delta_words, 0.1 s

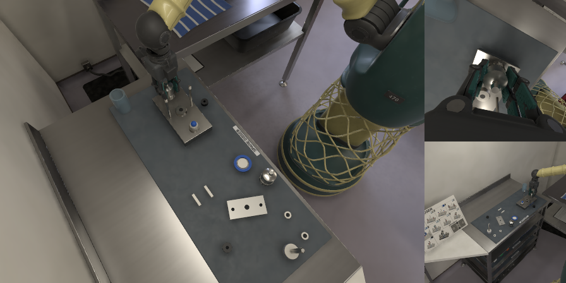R -138 672 511, 0 100 0, 72 0 69, 38. Camera 755, 1 90 43, 100 -2 0

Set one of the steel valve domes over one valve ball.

R down 4 near 1 cw 23 close 10
